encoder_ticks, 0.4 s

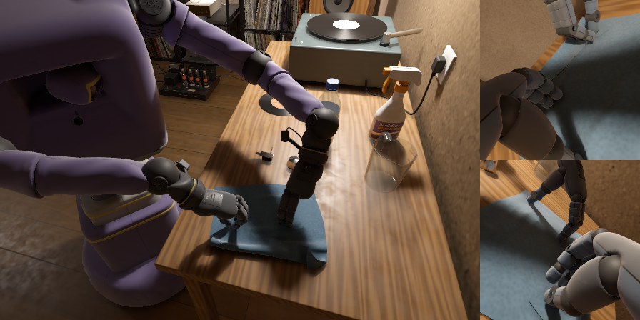R joints 79 -17 -95 51 -126 34 -153, 541 231 24, 9 13 -99, 57 81 16, 4, tips 17 30 106, 26 50 106, 7 50 106. L joints 46 51 -33 75 89 -65 -54, 569 381 15, 2 -4 -100, -58 82 -4, 83, tips 17 11 104, 26 -92 107, 7 -92 107. Torso joints 255. Camera 883 89 566, -65 33 -69, 48 87 -4
2952,1856,962,2624,619,2438,308,4,17,30,106,26,50,106,7,50,106,2573,2627,1673,2897,3061,1304,1429,83,17,11,104,26,-92,107,7,-92,107,255

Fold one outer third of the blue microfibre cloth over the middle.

2943,1849,958,2597,631,2423,287,4,17,30,106,26,50,106,7,50,106,2573,2624,1673,2892,3060,1306,1425,83,17,10,105,26,-93,106,7,-92,106,255
